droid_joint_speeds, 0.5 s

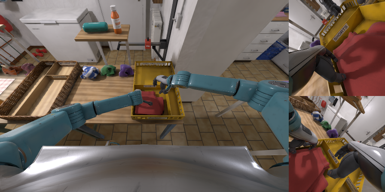R joints 66 39 -91 99 37 -40 54, 500 -89 142, 2 15 -99, 88 46 9, 52, tips 15 13 125, 21 80 126, 4 81 125. L joints 45 15 -79 85 8 -76 74, 462 47 45, -2 9 -100, -100 0 2, 32, tips 15 -14 124, 15 -79 125, 7 -43 74. Torso joints 417. Base. Head 0 57. Camera 106 0 660, 54 0 -84, 0 -100 0

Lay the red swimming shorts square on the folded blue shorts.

[0.00, 0.00, 0.00, -0.01, 0.00, 0.00, 0.00, 0.45, 0.000, 0.000, 0.000, 0.000, 0.000, 0.000, 0.000, 0.000, 0.000, 0.13, 0.16, 0.06, 0.31, 0.19, -0.03, -0.14, 0.66, 0.001, 0.000, 0.000, 0.000, 0.000, 0.000, 0.000, 0.000, 0.000, 0.001, 0.000, 0.000, 0.000, 0.00, 0.00]
